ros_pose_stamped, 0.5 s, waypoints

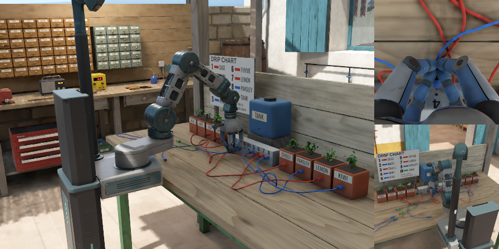R 594 46 889, 5 0 -100, 69 72 4, 5, tips 0 -11 159, 12 0 159, 0 13 159, -13 0 159. Base. Camera -435 -1427 1466, 45 86 -24, 88 -48 -3
pose: {position: {x: 0.5937, y: 0.0464, z: 0.8887}, orientation: {x: 0.374, y: 0.927, z: 0.010, w: 0.025}}
gripper: {position: 0.0051}
thumb: {thumb_x: 0.0000, thumb_y: -0.0110, thumb_z: 0.1588}
index: {index_x: 0.0122, index_y: 0.0000, index_z: 0.1591}
middle: {middle_x: 0.0000, middle_y: 0.0131, middle_z: 0.1591}
ring: {ring_x: -0.0128, ring_y: 0.0000, ring_z: 0.1590}
base: {forward: 0.0000, left: 0.0000, turn_left: 0.000}

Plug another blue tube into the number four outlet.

pose: {position: {x: 0.5990, y: 0.0454, z: 0.8901}, orientation: {x: 0.368, y: 0.929, z: 0.010, w: 0.019}}
gripper: {position: 0.0000}
thumb: {thumb_x: 0.0000, thumb_y: -0.0051, thumb_z: 0.1562}
index: {index_x: 0.0030, index_y: 0.0000, index_z: 0.1545}
middle: {middle_x: 0.0000, middle_y: 0.0041, middle_z: 0.1550}
ring: {ring_x: -0.0042, ring_y: 0.0000, ring_z: 0.1549}
